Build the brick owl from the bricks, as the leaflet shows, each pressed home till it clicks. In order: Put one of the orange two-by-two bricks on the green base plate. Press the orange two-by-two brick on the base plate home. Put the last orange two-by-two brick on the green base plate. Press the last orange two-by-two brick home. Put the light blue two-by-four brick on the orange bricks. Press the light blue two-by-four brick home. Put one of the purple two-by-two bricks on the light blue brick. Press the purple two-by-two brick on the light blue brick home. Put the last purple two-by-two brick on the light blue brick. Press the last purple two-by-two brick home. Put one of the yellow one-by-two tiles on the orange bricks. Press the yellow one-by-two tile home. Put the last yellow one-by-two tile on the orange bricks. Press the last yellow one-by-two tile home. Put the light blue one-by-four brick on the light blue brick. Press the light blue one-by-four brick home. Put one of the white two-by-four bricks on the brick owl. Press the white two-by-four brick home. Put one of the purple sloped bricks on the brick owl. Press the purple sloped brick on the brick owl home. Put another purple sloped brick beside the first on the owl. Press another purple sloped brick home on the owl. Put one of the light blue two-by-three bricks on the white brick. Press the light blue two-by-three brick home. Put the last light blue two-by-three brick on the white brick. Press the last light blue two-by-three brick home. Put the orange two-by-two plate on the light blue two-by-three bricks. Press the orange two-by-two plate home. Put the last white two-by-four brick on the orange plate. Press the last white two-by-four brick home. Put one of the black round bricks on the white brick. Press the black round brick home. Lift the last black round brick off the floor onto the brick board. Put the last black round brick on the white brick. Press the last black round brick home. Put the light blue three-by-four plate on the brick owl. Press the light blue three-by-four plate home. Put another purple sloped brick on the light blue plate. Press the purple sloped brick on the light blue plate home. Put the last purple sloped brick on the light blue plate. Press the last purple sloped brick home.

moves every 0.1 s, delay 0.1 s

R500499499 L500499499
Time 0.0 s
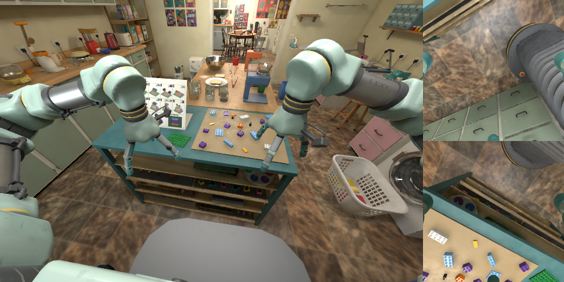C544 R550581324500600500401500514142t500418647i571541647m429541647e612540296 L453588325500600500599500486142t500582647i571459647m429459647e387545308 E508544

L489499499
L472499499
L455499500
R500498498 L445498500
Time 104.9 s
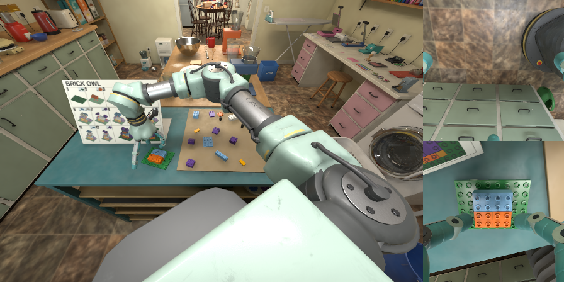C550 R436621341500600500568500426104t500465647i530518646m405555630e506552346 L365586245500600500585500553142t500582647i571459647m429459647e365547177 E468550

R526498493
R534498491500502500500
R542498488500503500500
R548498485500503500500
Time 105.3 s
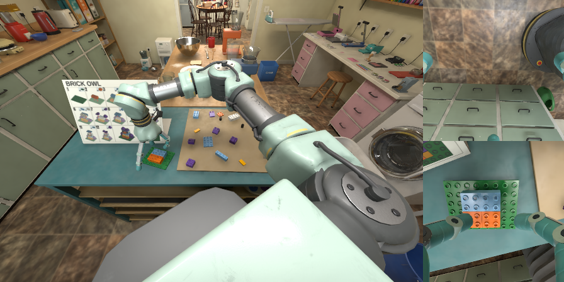C550 R444621339500600500567500425104t500465647i531518646m405555630e515552349 L365586245500600500585500553142t500582647i571459647m429459647e365547177 E468550

R553498484500504500500
R556497484
R556497484500504500500
R554498484
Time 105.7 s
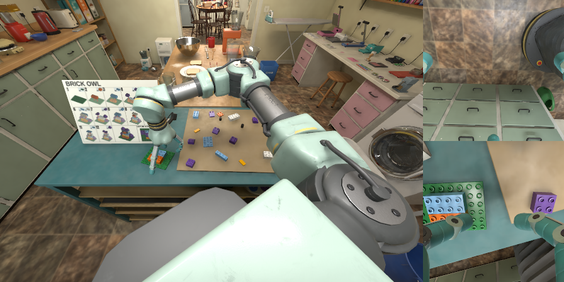C550 R459621334500600501564501423104t500465647i531518646m405555630e529552352 L364586244500600500585500553142t500582647i571459647m429459647e364547177 E468550

R546504486499503500500
R537511489
R524517493
R513518496
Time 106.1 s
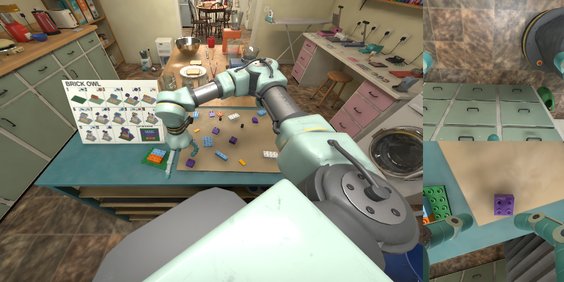C550 R473623330499600500562501421104t500465647i531518646m405555630e539554354 L364586244500600500585500553142t500582647i571459647m429459647e364547177 E468550

R506514498
hold
hold
hold
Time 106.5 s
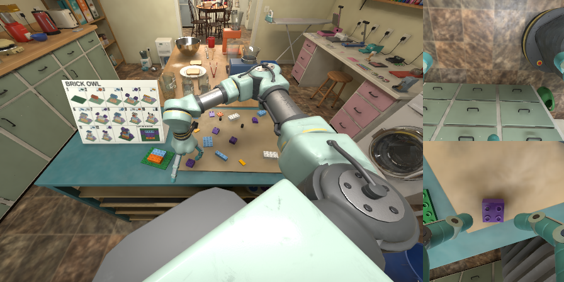C550 R475627330500600500561500421104t500465647i531518646m405555630e540556353 L364586245500600500585500553142t500582647i571459647m429459647e364547177 E468550

hold
R501508499500501500500
R500516499
R500520499
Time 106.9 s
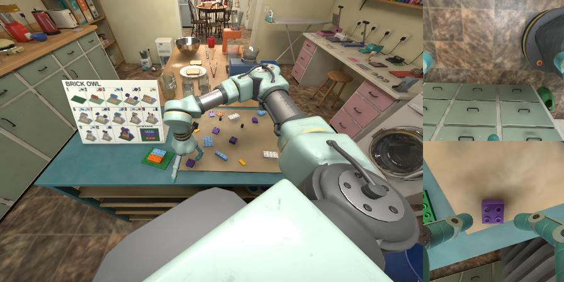C550 R475629329500600500561500421104t500465647i531518646m405555630e540558353 L364586244500600500585500553142t500582647i571459647m429459647e364547177 E468550

R500518500
R500514500
R501512499
R501511499
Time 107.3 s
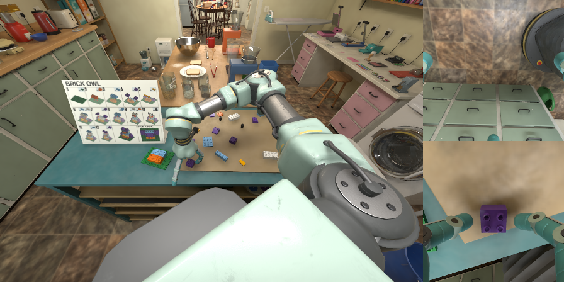C550 R474634329500600500561500421104t500465647i531518646m405555630e539561353 L364586245500600500585500553142t500582647i571459647m429459647e364547177 E468550

R502511499
R502508499
hold
hold
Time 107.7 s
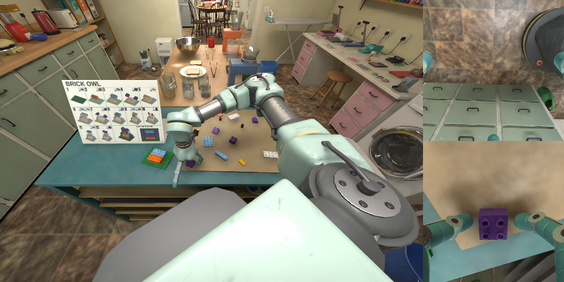C550 R475638329500600500561500421104t500465647i531518646m405555630e539563353 L364586245500600500585500553142t500582647i571459647m429459647e364547177 E468550

hold
hold
Rt500512501i493496502
hold
R501499500t500513500i492495501
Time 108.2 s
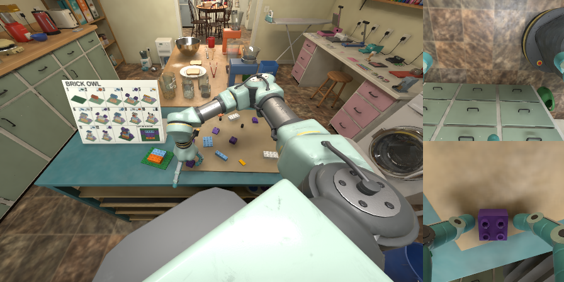C550 R475638329500600500561500421095t500474648i526515648m405555630e539563353 L364586245500600500585500553142t500582647i571459647m429459647e364547177 E468550

Ri490494499
hold
hold
Rt500502499i495496498
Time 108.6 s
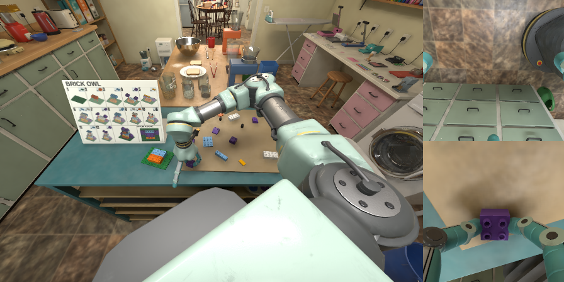C550 R474637329500600500561500421087t500479648i519512648m405555630e539563353 L364586245500600500585500553142t500582647i571459647m429459647e364547177 E468550

Rt500504498i494494497
Rt500506498i493493496
Rt500508497i492491495
Rt500509497i491489494
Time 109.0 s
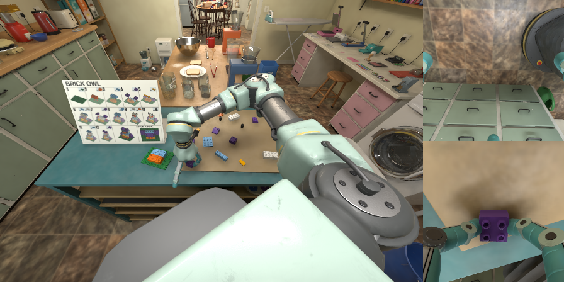C550 R475638329500600500561500421085t500480647i518512647m405555630e539563353 L364586245500600500585500553142t500582647i571459647m429459647e364547177 E468550

R501499499t500510496i490488493
Rt500510496i489486493
Rt500511496i490485493
hold
